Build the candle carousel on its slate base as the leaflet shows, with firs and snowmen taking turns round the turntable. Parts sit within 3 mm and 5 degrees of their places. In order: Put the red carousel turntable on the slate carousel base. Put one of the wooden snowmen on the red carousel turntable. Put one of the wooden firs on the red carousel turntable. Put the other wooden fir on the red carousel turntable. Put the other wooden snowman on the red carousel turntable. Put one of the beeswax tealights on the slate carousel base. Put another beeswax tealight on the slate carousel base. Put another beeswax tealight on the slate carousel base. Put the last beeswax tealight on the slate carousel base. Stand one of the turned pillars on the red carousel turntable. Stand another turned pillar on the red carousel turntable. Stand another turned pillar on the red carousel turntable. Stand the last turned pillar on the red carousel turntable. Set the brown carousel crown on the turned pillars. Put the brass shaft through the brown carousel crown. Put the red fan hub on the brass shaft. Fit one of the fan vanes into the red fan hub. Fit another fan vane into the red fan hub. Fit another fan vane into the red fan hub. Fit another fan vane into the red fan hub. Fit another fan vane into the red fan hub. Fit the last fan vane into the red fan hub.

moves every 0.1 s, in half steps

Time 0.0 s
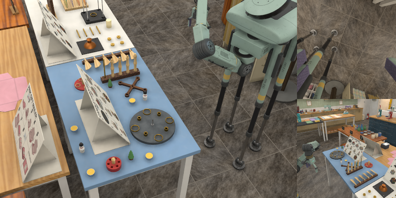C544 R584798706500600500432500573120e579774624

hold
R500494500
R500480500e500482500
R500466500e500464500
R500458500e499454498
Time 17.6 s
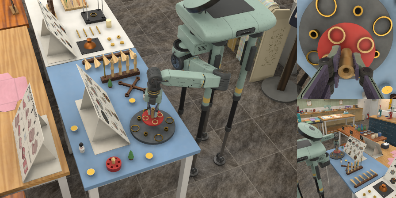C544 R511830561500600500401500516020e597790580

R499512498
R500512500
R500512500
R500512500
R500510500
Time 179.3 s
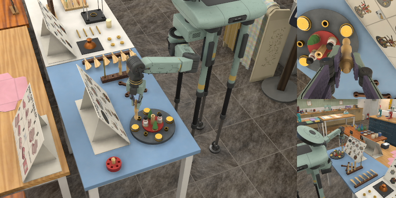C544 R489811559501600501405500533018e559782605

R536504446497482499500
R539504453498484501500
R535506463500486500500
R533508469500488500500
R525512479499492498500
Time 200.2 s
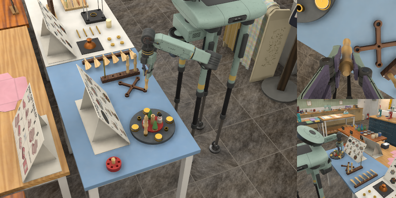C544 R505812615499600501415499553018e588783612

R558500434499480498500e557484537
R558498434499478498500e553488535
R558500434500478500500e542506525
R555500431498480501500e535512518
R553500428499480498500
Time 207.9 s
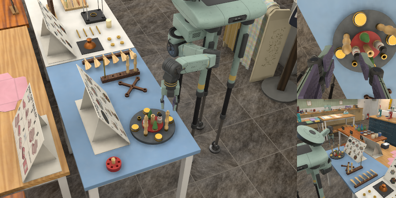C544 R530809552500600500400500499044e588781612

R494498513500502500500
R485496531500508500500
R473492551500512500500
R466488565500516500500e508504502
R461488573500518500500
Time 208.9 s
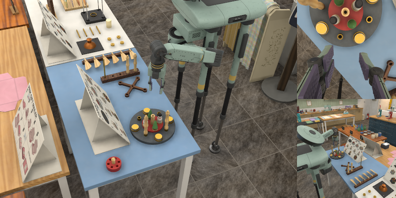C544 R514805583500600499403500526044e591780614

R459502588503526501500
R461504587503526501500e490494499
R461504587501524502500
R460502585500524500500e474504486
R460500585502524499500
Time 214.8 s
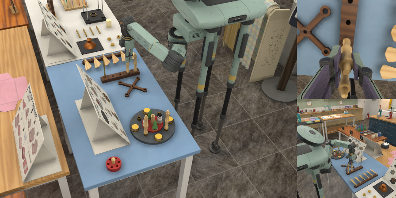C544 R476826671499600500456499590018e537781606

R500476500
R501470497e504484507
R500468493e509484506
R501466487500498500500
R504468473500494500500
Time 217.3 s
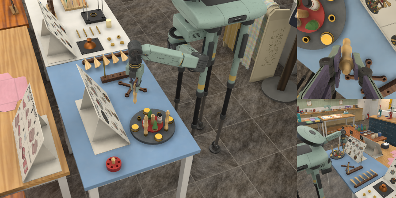C544 R488811589500600501406500534018e570782606

R518506429499478498500
R517510441497482499500
R518514455497486499500
R514516467498490501500
R509520480
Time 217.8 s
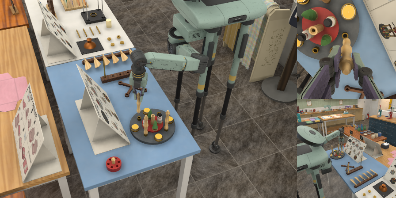C544 R492814572500600500401500517018e570784605

R502522492500498500500
R501520497
R500516500
R500512500
R500506500
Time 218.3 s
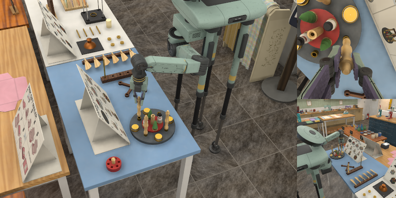C544 R493819571500600500401500516018e572786605

hold
hold
R500502500
R501504502
R503506501
R503506501
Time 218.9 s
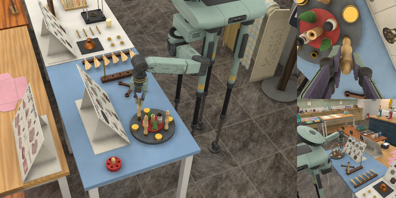C544 R493820571500600500401500516018e572787605

R503506501
R501506502
R501506502
R499506503
R499508503
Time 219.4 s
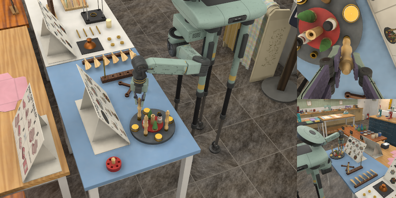C544 R493821572500600500401500516018e573788605

R500508500
R500508500
R500506500
R500506500
R500506500
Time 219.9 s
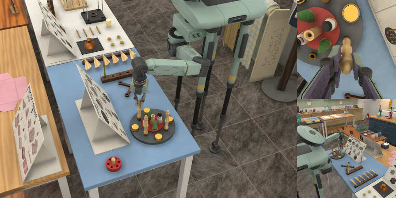C544 R493823572500600500401500516018e573788604

R500506500
R500508500
R500508500
R500508500
R500506500
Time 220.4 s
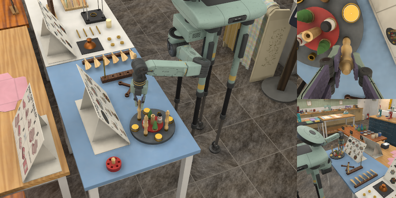C544 R493825572500600500401500516018e574789604

R500506500
R500510500
R500512500
R500500500
hold
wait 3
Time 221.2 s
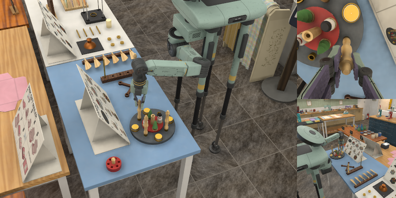C544 R493825572500600500401500516018e574789604

hold
R500502500500500500526
hold
hold
hold
hold
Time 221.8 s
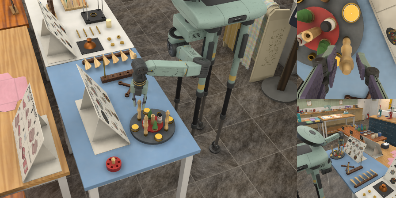C544 R493825572500600500401500516038e574790604

hold
hold
hold
R500498500
R500490500
R500482500
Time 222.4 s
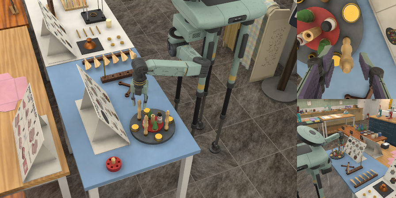C544 R493824572500600500401500516044e574789604

R499472503
R499464503
R500458500
R500458500
R500460500
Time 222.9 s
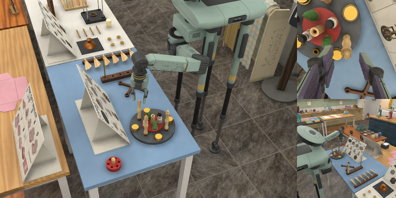C544 R493814572500600500401500516044e572785605

R501464502
R500472500
R500478500
R499488498
hold
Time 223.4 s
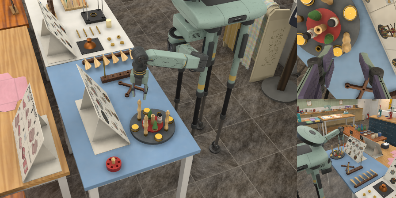C544 R493808572500600500401500516044e570781606

R500500500
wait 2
R493498514500504500500
R485494531500508500500
R476490551500512500500
R470492564500516500500
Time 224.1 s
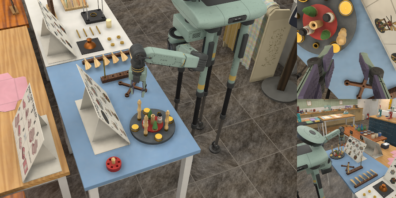C544 R491807578500600500402500521044e569781606

R468492573500518500500
R468492580500520500500
R476492585500522500500
R484496586501524502500
R495498589503524501500e505494504
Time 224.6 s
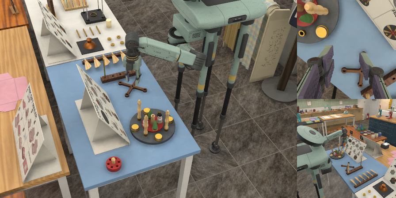C544 R484806599500600499408500539044e567779607

R502498587502524499500
R504498588502524499500
R507502588502526499500
R508504590503524501500
R508502593503524501500e497494502
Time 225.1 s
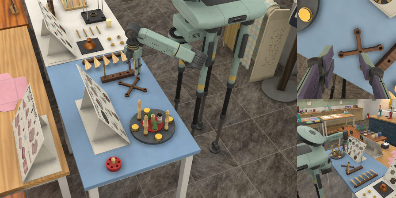C544 R485806620500600499417501556044e568778607

R509502592502524499500
R509502592502526499500
R509504587502526499500
R508504590502524499500
R508502590502524499500e474484505
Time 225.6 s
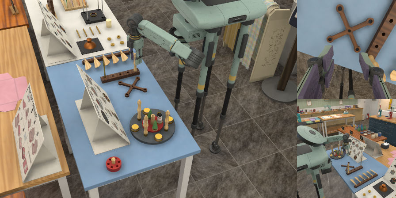C544 R488807646500600499433501575044e563776608

R509500587503524501500e473482506
R509504584503524501500e468484506
R507508584503524501500e461484506
R500512574502520499500
R496516560502514499500e451500501
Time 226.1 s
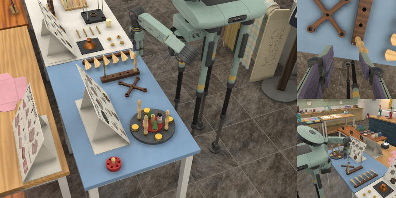C544 R489808667500600499450501587044e555771610

R493522545502510499500e445520493
R493522533503508501500e453522490
R492518522501506502500
R494514516500504500500
R497508509500502500500
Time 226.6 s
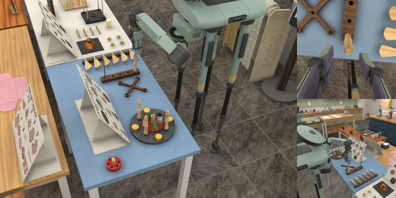C544 R488813675500600499456501590044e545773609

hold
hold
R499504498500500500503
R497510499500500500503
R496516500500500500497
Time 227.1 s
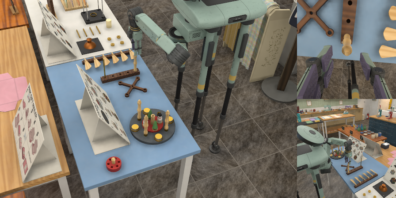C544 R487814676500600499456500590047e544774609

R497520499
R497524499501500502500
R498524501
R500524500
R500524500
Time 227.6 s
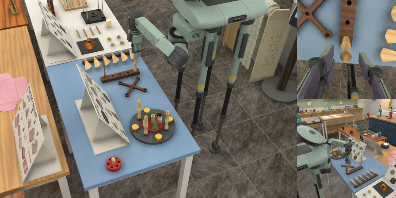C544 R487819676499600500456500590042e544776608

R499524498
R499522498
R500520500
R500518500
R500516500
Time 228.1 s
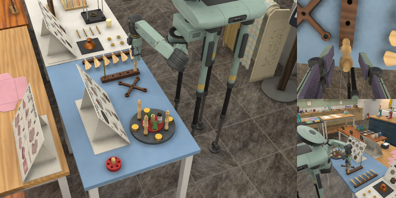C544 R487826676499600500456500590042e543779606

R500512500
hold
hold
hold
R500500500500500500460
R500500500500500500460
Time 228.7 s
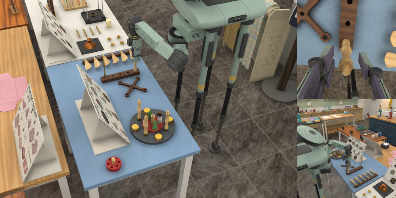C544 R487827676499600500456500590042e543779606

R500500500500500500460
R500500500500500500462
hold
hold
hold
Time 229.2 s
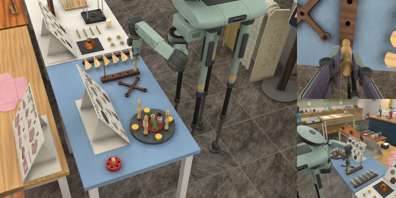C544 R487827676499600500456500590018e543779606

hold
hold
hold
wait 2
R500494500e505494504
R498488501e503490505
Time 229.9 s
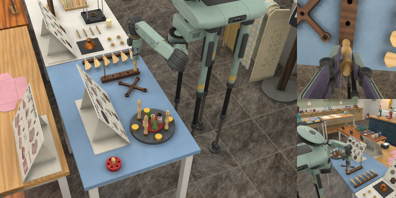C544 R487827676499600500456500590018e544779606

R500482500
R500478500
R500474500
R499472498
R503468493
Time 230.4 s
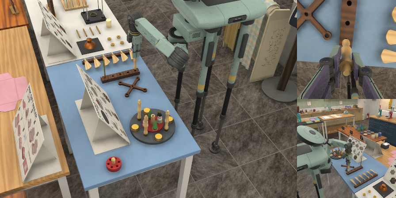C544 R487821676499600500456500590018e544777607

R506466484502498499500
R508468468502494499500
R511474450499490498500e542506494
R515482435499484498500e555512493
R519490426499482498500e560520490
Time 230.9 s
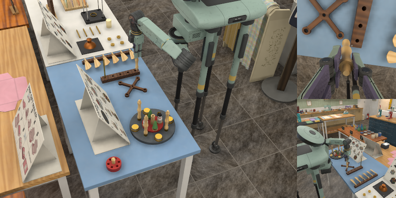C544 R490813664500600501448499586018e552778606

R519494419499480498500e562526489
R519498416499480498500e563522495
R521498418499480498500e576502508
R523498418497480499500e577494517
R529498419498480501500e571506514
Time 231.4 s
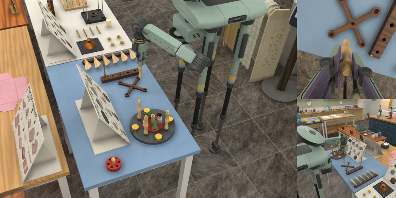C544 R495813642500600500434500575018e570782606

R532502417498478501500e573504517
R533502419500478500500e571490525
R535502418499478498500e563496524
R536500420497478499500e550510518
R534502423497480499500e547498522
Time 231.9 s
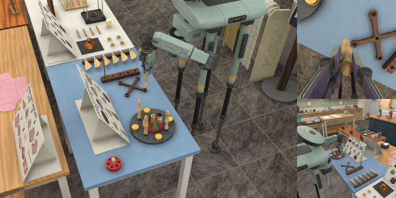C544 R503813623500600501422500562018e587783611

R535500422499478498500e547482529
R534498421500478500500e538486525
R532500420498478501500e527502516
R530500421497478499500e520508509
R530500426497480499500e515506505
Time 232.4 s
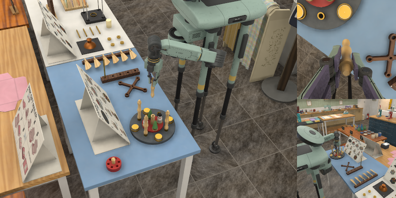C544 R512813601500600501410500544018e596782616

R533500426500480500500e512506504
R530502428500482500500
R524502434499486498500
R518504443497490499500
R516508451497492499500
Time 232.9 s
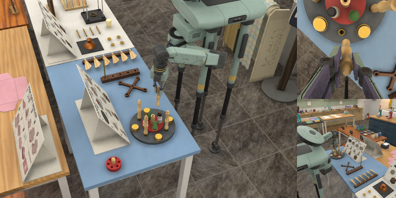C544 R519814584500600501405500532018e597784616

R512514466498494501500
R506518480500496500500
R501518490
R500518496
R500514500
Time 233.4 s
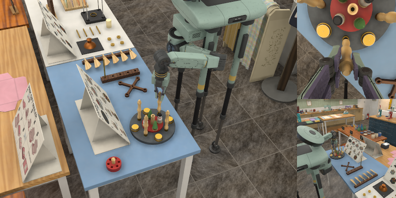C544 R520818580500600501405500530018e597787615

R500510500
hold
R500502500
hold
hold
R500502500e503492505
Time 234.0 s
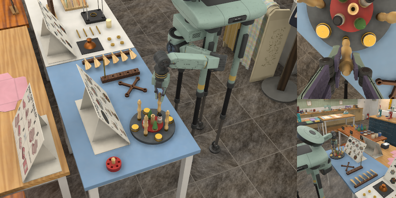C544 R520819580500600501405500530018e598788615

R500504500e505484508
R503506501e507482510
R503506501e507484510
R503506501e504488509
R500506500
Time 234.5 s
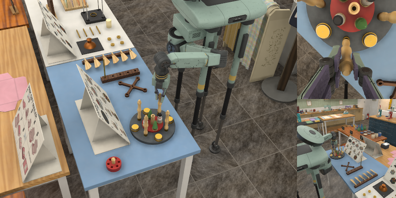C544 R521821580500600501405500530018e599784617

R500508500
R500508500
R500506500
R500506500
R500508500
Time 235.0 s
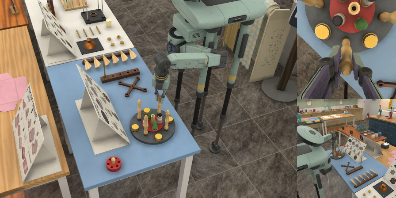C544 R521823580500600500405500530018e599784617

R500508500
R500506500
R500506500
R500508500
R500508500
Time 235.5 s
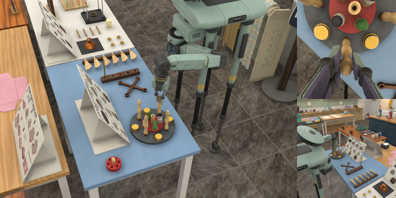C544 R521824580500600501405500530018e600785617

R500506500
R500506500
R500508500
R500510500
R500512500
R500500500
hold
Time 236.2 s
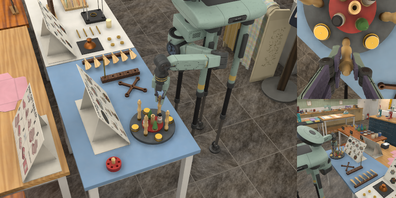C544 R521825580500600500405500530018e600786617

hold
hold
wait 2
R500500500500500500526
hold
hold
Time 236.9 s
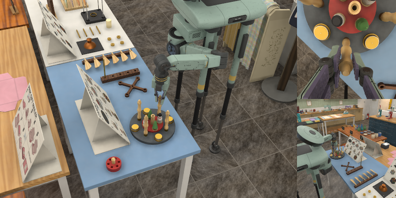C544 R521825580500600500405500530023e600786617

hold
hold
hold
hold
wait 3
R500496500
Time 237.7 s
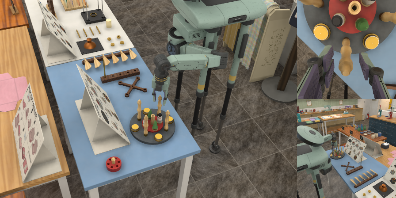C544 R521825580500600500405500530044e600786617

R500488500
R500476500
R500466500
R500460500
R500460500
